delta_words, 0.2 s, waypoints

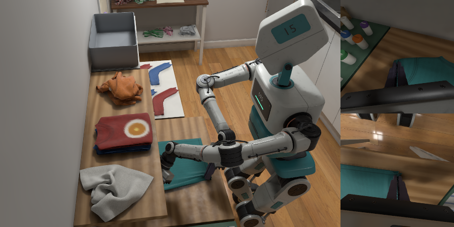R 182 1226 941, -26 96 -7, 13 -4 -99, 4. L -116 1217 822, -52 74 -42, -64 0 77, 4. Base. Camera 2006, 0 66 75, 100 0 0

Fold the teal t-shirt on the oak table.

R left 1 up 7 away 2 tipnear 3 tipright 1 close 2 L left 1 up 17 away 5 cw 2 close 3 B500500500
